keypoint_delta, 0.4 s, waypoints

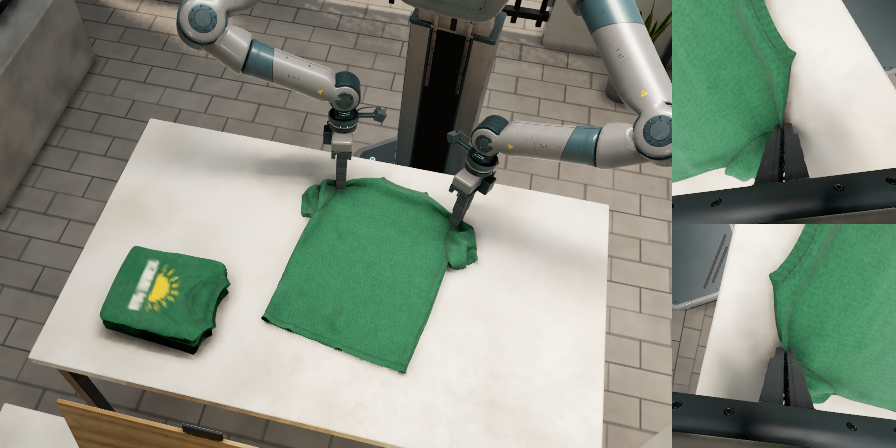R 18 1387 1036, -2 97 -25, -5 -25 -97, 3. L 292 1386 925, -17 97 -18, 63 24 74, 3. Base. Camera 1405, 0 84 55, 100 0 0

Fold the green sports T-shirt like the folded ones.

R502493501501509532497492468 L501495502521507525480491477
